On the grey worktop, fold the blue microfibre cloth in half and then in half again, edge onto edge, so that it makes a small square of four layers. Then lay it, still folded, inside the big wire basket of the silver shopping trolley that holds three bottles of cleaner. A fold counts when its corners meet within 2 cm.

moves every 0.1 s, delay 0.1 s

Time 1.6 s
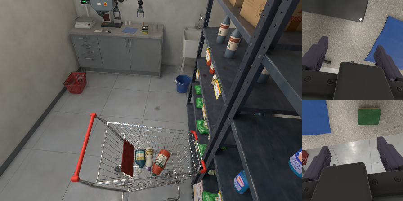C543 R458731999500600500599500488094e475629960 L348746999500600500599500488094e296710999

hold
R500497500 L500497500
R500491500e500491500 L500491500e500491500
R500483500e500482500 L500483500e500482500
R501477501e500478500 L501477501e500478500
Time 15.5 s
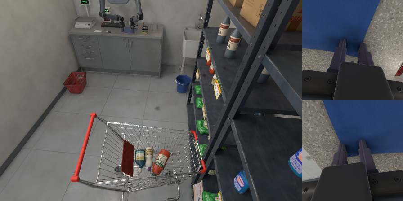C543 R423795999501600500524500597027e460704945 L375794999500600500475500403026e312707976

R500502500500500500490 L499501500500500500490
R500502499500500500490 L500501500500500500490
L500501500
R500503499500500500491 L500501500500500500490
R500503499500500500492 L499501499500500500492
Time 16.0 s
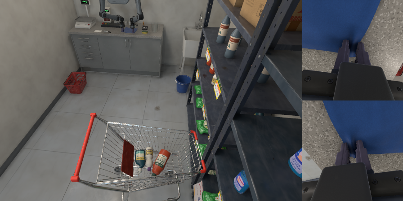C543 R423795999500600500524499597017e460704945 L375795999500600500475500403017e312707976

R500503499500500500492 L499501499500500500492
L500501499500500500494
L500502500
R500503498499500500495
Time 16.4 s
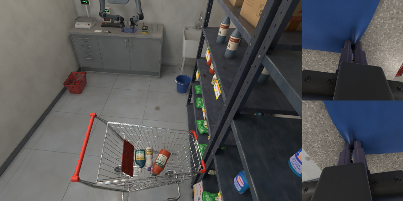C543 R423795999500600501524499597008e460704945 L375795999500600500475500403008e312707976

hold
L499501499
hold
hold
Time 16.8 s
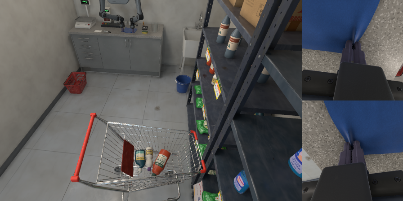C543 R423795999500600500524499597004e460704945 L375795999500600500475500403004e312707976

R500502498
L500502499500500500490
R500503498
hold
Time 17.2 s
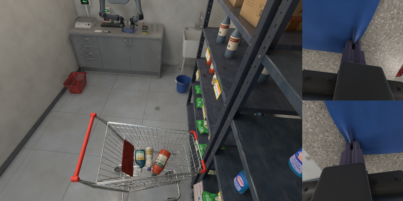C543 R423795999500600500524500597004e460704945 L375795999500600501476501403004e312707976

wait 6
R501496499 L500494500
R501488501 L500486502
R501483505500500500490 L501482505
R502480509 L502481509
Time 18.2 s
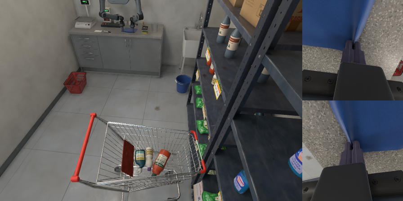C543 R423791999500600500524500597004e460704945 L375791999500600500476500403004e312707975

R503480513 L503480514
R504480517 L504480518
R505481523 L505481524
R506483528 L506483529
